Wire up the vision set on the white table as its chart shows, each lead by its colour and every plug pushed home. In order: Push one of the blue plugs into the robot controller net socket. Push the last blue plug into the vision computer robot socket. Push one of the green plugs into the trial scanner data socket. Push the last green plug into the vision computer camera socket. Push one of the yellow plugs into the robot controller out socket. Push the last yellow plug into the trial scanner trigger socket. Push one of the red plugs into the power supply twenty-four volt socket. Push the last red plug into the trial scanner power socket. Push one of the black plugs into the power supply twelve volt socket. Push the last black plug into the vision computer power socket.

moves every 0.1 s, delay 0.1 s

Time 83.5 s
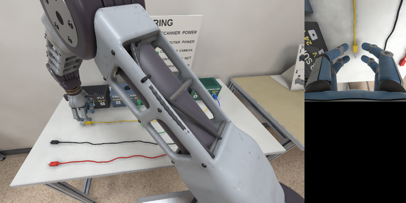C543 R414619356500600500506500400030t518477646i518523646m482523646r482477647e476506305 E493543

R502527501500498500500t500513496i500480493m500480493r500521493
R502526501501498500500t500501500i500499500m500499500r500501500
R502522500t500506498i500492498m500492498r500508497
R501514500t500496502i500506503m500506503r500494503
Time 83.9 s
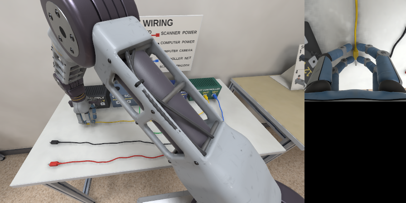C543 R415630356500600500508500400014t518484645i518514644m482514644r482487644e473511308 E493543

R499508500t500501501i500500502m500500502r500500502
R500506500t500501502i500500503m500505503r500495503
Rt500503501i500498501m500503501r500497501
Rt500504500i500496500
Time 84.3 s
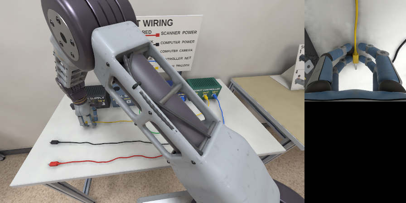C543 R415632356500600500508500400013t518485646i518514647m482517647r482485646e473512308 E493543

Rt500505500i500495500
Rt500505500i500495500
Rt500504500i500495500
Rt500505500i500495500
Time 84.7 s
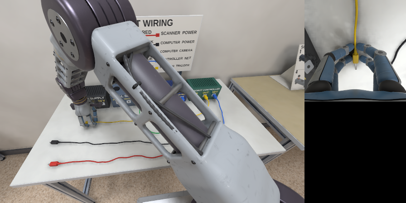C543 R415632356500600500508500400003t518491647i518509647m482519646r482483646e473512308 E493543

Rt500505500i500495500
Rt500506500i500494500
Rt500503499i500497499m500499500r500501500
Rt500515492i500479489m500481493r500519493
Rt500527483i500463475m500464481r500535481
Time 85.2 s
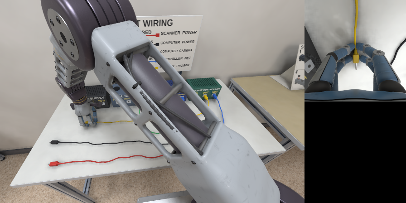C543 R415632356500600500508500400002t518492648i518509648m482518646r482483646e473512308 E493543

R500502500t500534476i500454463m500457471r500542471
Ri500454464m500459472
Ri500455465m500460473
Rt501532478i500459467r500539473
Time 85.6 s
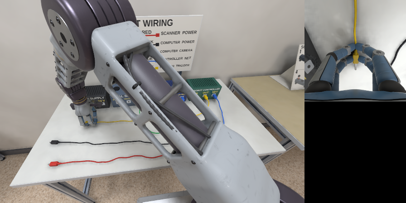C543 R415632356500600500508500400000t517494646i518505645m482513645r482488645e473512308 E493543

hold
hold
R500490500
R502479500500501500500
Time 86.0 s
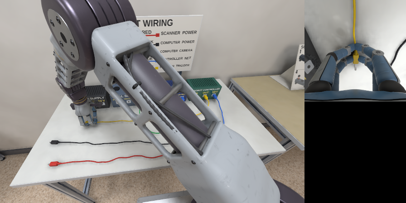C543 R415632356500600500508500400000t517494647i518505645m482514645r482488645e473512308 E493543

R509470501500508500500
R518470502500517500500
R526476502500525500500
R531485502499530499500
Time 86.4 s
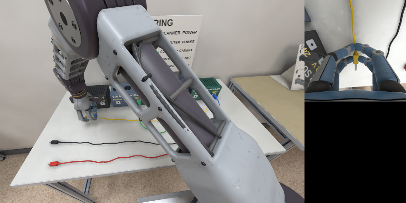C543 R420620356500600501491501400000t517494647i518505645m482514645r482488645e480503305 E493543

R534493503499532499500
R536497503500532499500
R536499503500532499500
R536499503500531500500
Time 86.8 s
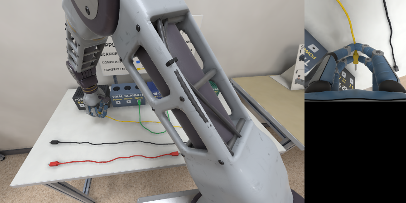C543 R435617357501600500447500415000t517494647i518504645m482514645r482488645e489496305 E493543

R536499503500531500500
R536499503499532499500
R535501504499532499500
R535503506500531499500
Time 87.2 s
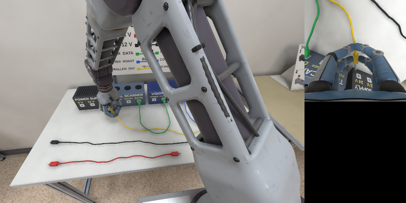C543 R449617358500600499417500444000t517494647i518504645m482514645r482488645e495492305 E493543

R532508509500527500500
R527513513500522500500
R517515515500514499500
R507514513
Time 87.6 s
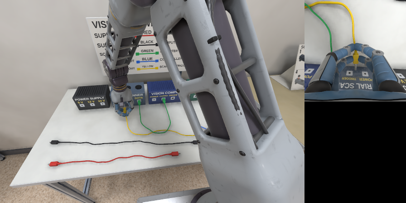C543 R462620362500600498402500481000t517494647i518504645m482514645r482488645e501491308 E493543

R501510508
hold
Ri500460468
hold
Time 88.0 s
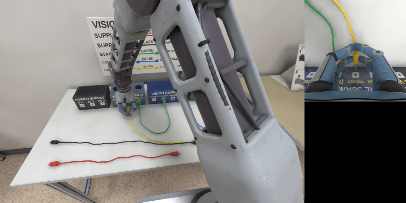C543 R464624366501600499401500486000t517494647i518504645m482514645r482488645e501494312 E493543

hold
R499500506498500501500
R499500512497500501500
R499501513497500501500
R498500510
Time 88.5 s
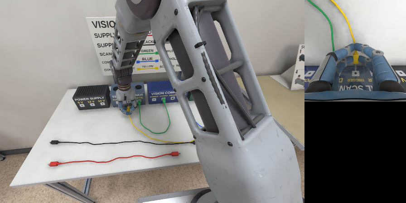C543 R464624369500600495401499486000t517494647i518504645m482514645r482488645e501496315 E493543

R499500509
R499500508
R499500509
R499501508
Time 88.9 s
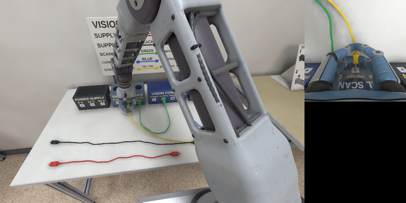C543 R463624373499600495401499486000t517494647i518504645m482514645r482488645e501498317 E493543

R499500505
hold
hold
hold
R500500503
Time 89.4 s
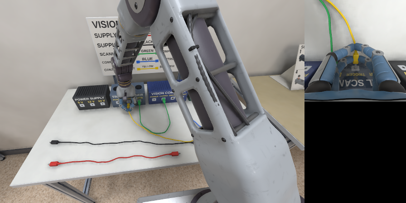C543 R463624374499600495401499486000t517494647i518504645m482514645r482488645e500499318 E493543

R500500506
R499500507
R499500508
R499500508
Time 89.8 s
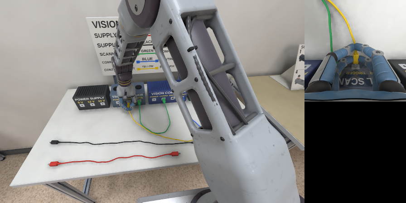C543 R463624376499600495401499486000t517494647i518504645m482514645r482488645e500500319 E493543

R499500509
R498500510
R498500512
R498500513
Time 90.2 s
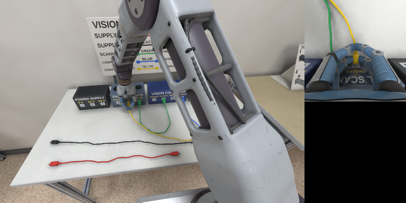C543 R463624378500600494401499486000t517494647i518504645m482513645r482488645e500501320 E493543

R499500511
R499500508
hold
R499500504
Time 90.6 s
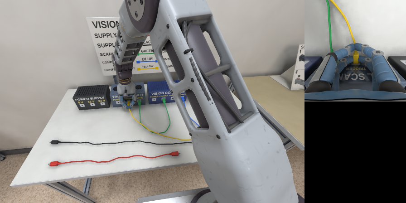C543 R463624380500600494401499486000t517494647i518504645m482514645r482488645e500502321 E493543

R499500502
R500500499
R500500498
R500500498
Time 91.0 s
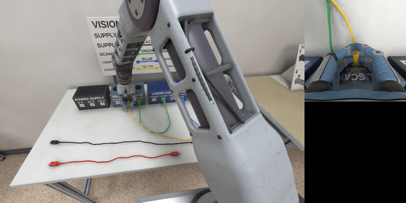C543 R463624379499600495401499486000t517494647i518504645m482514645r482488645e500501320 E493543

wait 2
R500500499t502528481i500464473m500463477r500536477
R500500500t502512491i500483489m500479490r500519490
Rt501491499i500509500m500501500r500497500
Rt501484500i500519502m500509502r500489502
Rt501481501i500522502m500511501r500489501
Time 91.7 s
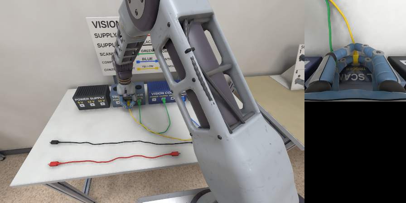C543 R462624379499600495401499486000t518493645i518504644m482514645r482487645e500501320 E493543

R500499499t501488501i500518502m500510501r500490501
R500490496t500497500i500506500m500504500r500496500
R498481491
R490476482500498500500i500498500m500499500r500501500
